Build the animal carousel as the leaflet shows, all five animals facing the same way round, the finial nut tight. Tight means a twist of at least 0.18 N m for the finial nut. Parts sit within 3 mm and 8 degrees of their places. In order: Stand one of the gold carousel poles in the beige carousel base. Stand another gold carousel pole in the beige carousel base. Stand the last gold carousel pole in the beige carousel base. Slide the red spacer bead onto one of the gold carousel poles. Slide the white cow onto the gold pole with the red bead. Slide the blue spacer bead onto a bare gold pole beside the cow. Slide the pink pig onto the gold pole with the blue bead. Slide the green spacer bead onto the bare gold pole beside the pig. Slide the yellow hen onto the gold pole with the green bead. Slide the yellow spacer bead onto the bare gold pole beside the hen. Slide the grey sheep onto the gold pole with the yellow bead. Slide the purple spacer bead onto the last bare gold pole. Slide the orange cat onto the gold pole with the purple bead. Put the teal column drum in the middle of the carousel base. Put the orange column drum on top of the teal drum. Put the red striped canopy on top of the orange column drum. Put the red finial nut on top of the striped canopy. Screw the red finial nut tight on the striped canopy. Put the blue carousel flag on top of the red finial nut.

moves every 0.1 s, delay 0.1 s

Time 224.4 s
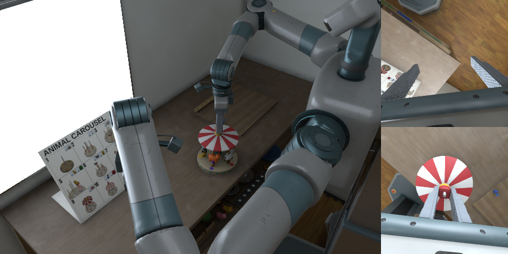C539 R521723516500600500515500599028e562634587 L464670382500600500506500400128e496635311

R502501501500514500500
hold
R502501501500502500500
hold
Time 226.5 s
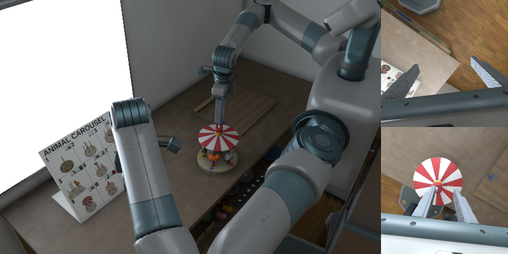C539 R522712526497600501535500594044e576628594 L464670382500600500506500400128e496635311

R513531568502516505494
R513536566503516505500
R513535564504516505489
R512536563504516504500
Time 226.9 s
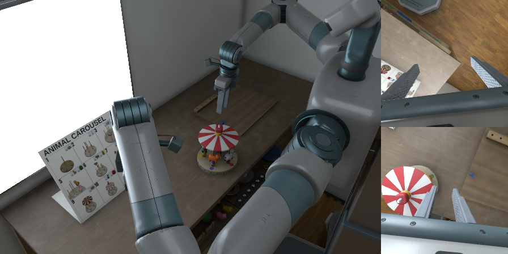C539 R526722550491600504553501585035e596636602 L464670382500600500506500400128e496636311

R512538560504515504497e538520509
R509542550503512504500e525519504
R507544535503508503500
R503539520502505502500
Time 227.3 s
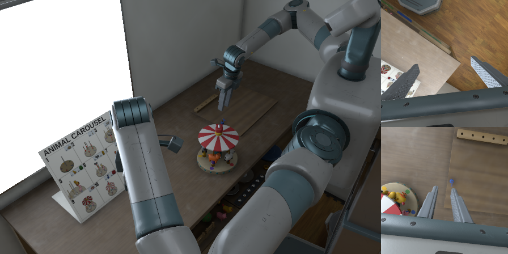C539 R529737570488599510567501574032e607643604 L464670382500600500506500400128e496636311

R501531509
R500519504
hold
hold
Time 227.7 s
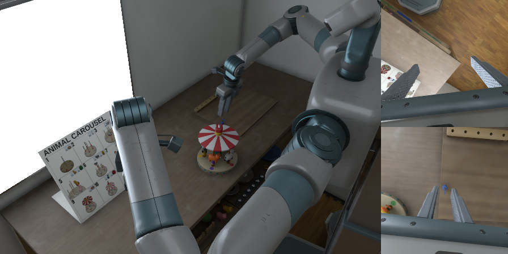C539 R530748574488599511569500572032e607648604 L464670382500600500506500400128e496636311

hold
R501509500500493500500
R502519500500487500500
R502528499500487500500
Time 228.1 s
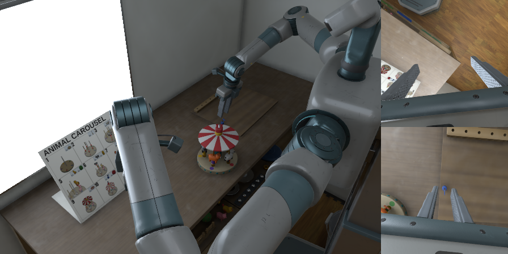C539 R530750574487599511566500575032e607649604 L464670382500600500506500400128e496636311

R502531499500491500500e494513498
R501527500
R502521499
R501512500
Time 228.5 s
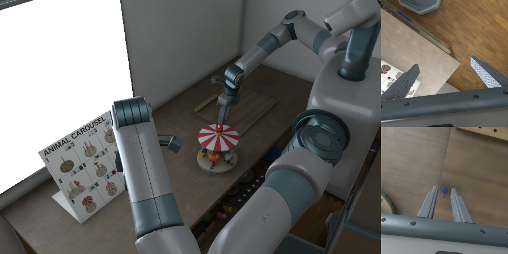C539 R530760574486599510558500582032e605654603 L464670382500600500506500400128e496635311

R502505499500500501476
R501500500
hold
hold
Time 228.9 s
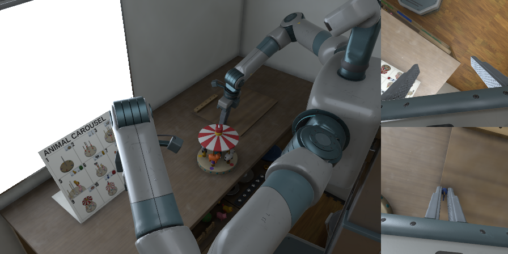C539 R530762574486599510558500582014e605655603 L464670382500600500506500400128e496635311

R500497500
R500489499
R499478497500498500500
R498464485500489500500e499479502
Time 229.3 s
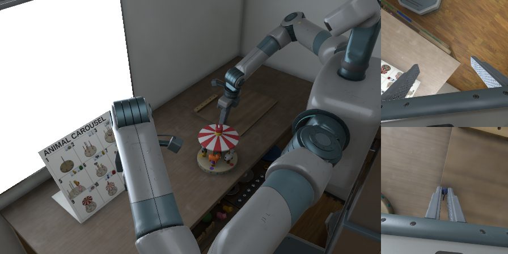C539 R530759574485598510557500582014e606653604 L464670382500600500506500400128e496635311

R497455472500479500500
R495450457500468500500
R494451448500462499500
R493453444500458499500e476472495
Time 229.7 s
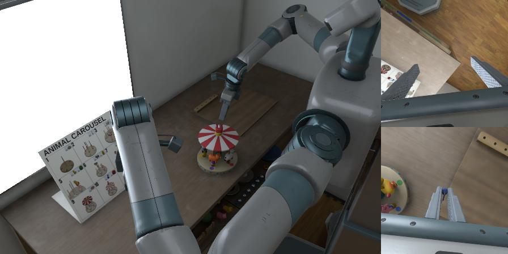C539 R528742560483598505526500597014e603644604 L464670382500600500506500400128e496635311

R494454444500456499500e473471494
R493454445500456500500e471469492
R492453445499456500500e468469489
R492453445499457500500e466468487
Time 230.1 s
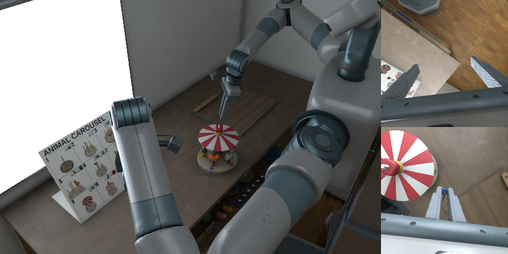C539 R525726540483598496472499596014e593633601 L464670382500600500506500400128e496635311

R494456446499458499500e465470485
R495462452500463500500e467475484
R496472460499468500500e471483485
R498489472499479500500e478492489
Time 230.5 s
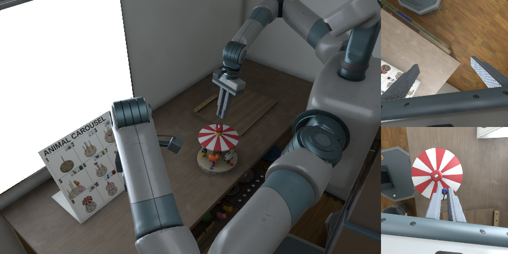C539 R523712523487599489431499572014e581623596 L464670382500600500506500400128e496636311

R500503485499488500500e486502494
R501508494
hold
hold
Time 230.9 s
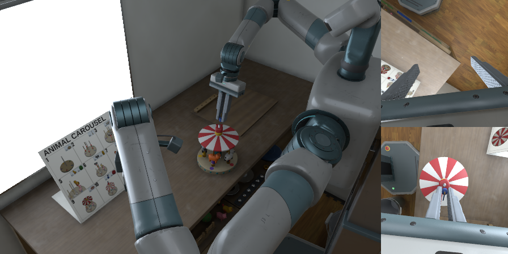C539 R522713519489598487423500564014e578624594 L464670382500600500506500400128e496635311

hold
hold
R501500499
R500500498
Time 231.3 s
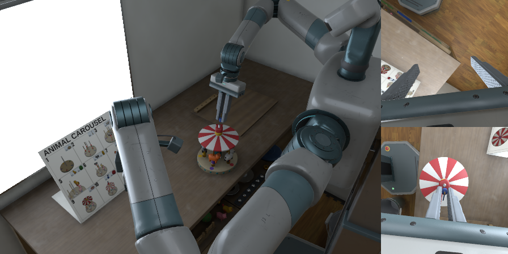C539 R522713518489598487424500564014e578624594 L464670382500600500506500400128e496635311

R499500496
R499500495
R499500495
R499500496
